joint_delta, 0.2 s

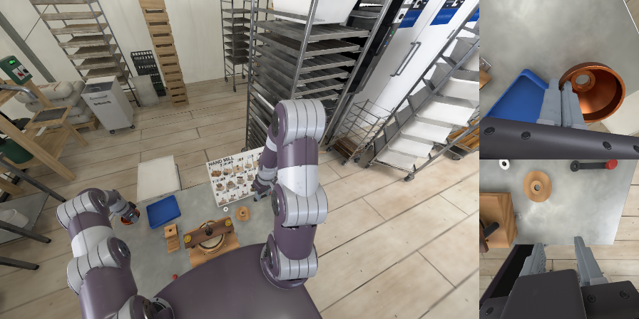R joints 18 23 5 134 0 18 -29, 334 -278 279, 0 0 -100, 18 -98 0, 43. L joints 18 86 -16 71 0 38 -69, 553 348 95, 0 0 -100, 77 64 0, 5. Torso joints 858. Base. Camera 18 -29 934, 63 -27 -73, -39 -92 0

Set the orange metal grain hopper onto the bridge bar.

R500500500501501500499500 L470374524679501424404495 B500500500
